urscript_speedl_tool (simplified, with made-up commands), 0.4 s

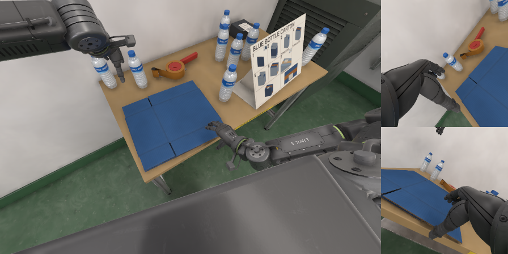R 89 553 270, -37 89 27, -41 -42 81, 80, tips 13 -7 104, 18 85 105, 3 86 105, -10 86 102, -24 85 87. L -219 328 400, 0 100 0, 28 0 -96, 80, tips 13 7 104, 18 -85 105, 3 -86 105, -10 -86 102, -24 -85 87. Base. Head -17 60. Camera 633, 0 87 50, 100 0 0

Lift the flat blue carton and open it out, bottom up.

right: speedl(in_tool([-0.001, -0.006, 0.014, -0.02, -0.01, -0.01]), a=5)
right: rq_move(120)
right: set_thumb([0.001, 0.038, 0.001])
right: set_index([0.000, -0.039, 0.001])
right: set_middle([0.000, -0.040, 0.000])
right: set_ring([0.000, -0.041, 0.000])
right: set_little([0.002, -0.026, 0.007])
left: speedl(in_tool([0.118, 0.029, 0.185, 0.00, -0.01, 0.56]), a=5)
left: rq_move(120)
left: set_thumb([0.001, -0.038, 0.001])
left: set_index([0.000, 0.039, 0.001])
left: set_middle([0.000, 0.040, 0.000])
left: set_ring([0.000, 0.041, 0.000])
left: set_little([0.002, 0.026, 0.007])
set_base([0.000, 0.000, 0.000])
set_head([0.00, 0.00])
